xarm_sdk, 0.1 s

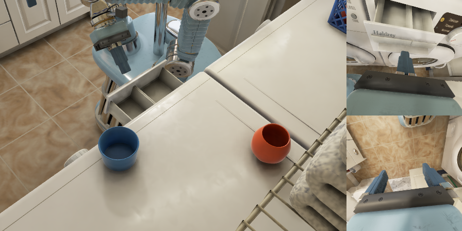R 424 -203 905, 0 0 -100, 0 100 0, 94. L 398 280 923, 13 77 -62, 99 -11 7, 0. Camera 839 819 1645, -47 -37 -80, -70 71 9
right.set_servo_cartesian([424.1, -202.8, 905.3, -180.0, -0.1, -180.0])
right.set_gripper_position(850)
left.set_servo_cartesian([397.7, 280.2, 923.4, 173.5, -51.4, 88.5])
left.set_gripper_position(0)

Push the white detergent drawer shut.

right.set_servo_cartesian([424.1, -202.7, 905.3, -180.0, 0.0, -180.0])
left.set_servo_cartesian([397.1, 284.4, 924.6, 176.2, -53.7, 81.8])
left.set_gripper_position(2)
